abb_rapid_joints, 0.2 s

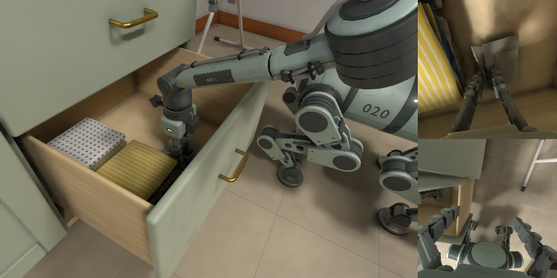R joints 74 7 -80 79 -107 95 -110, 551 73 345, 0 0 -100, 0 -100 0, 116. L joints 28 53 -58 71 72 -58 -168, 480 394 46, 0 -13 -99, 3 -99 13, 18. Torso joints 38. Camera 236 795 545, 28 -67 -68, -88 -47 10
T_ROB_R: MoveAbsJ [73.9,7.1,-79.5,79.0,-107.4,94.9,-110.3], vmax, fine, tool0;
T_ROB_R: g_MoveTo 116.0;
T_ROB_L: MoveAbsJ [28.4,52.8,-58.2,70.7,72.0,-58.0,-168.0], vmax, fine, tool0;
T_ROB_L: g_MoveTo 18.0;
Set_torso [37.9];

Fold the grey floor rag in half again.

T_ROB_L: MoveAbsJ [28.6,54.0,-57.9,71.6,72.4,-58.7,-168.1], vmax, fine, tool0;
